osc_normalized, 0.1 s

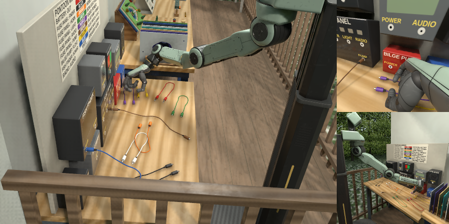R 701 -239 43, -12 47 -87, 97 24 0, 11, tips 22 35 129, 23 78 131, 8 52 90, -13 49 80. Base. Camera 130 1264 964, 20 -82 -54, -96 -28 6

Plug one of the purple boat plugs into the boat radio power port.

[0.000, 0.000, 0.002, 0.000, 0.000, 0.000, 0.81, 0.000, 0.000, 0.000, 0.000, 0.000, 0.000, 0.000, 0.000, 0.000, 0.000, 0.000, 0.000, 0.000, 0.000, 0.000]
